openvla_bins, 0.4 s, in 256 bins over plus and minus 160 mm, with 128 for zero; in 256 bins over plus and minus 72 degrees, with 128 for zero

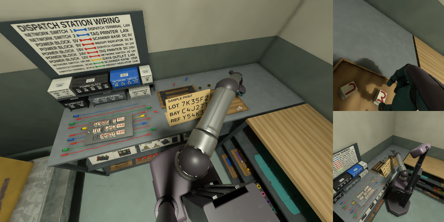R 593 -146 967, -1 51 86, 100 -6 5, 24, tips 15 20 124, 15 74 125, 6 43 74, -10 40 66, -21 39 59. Base. Camera 773, 0 -56 -83

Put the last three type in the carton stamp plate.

127 132 133 128 128 128 65 128 128 128 128 128 128 128 128 128 128 128 128 128 128 128 128 128 128
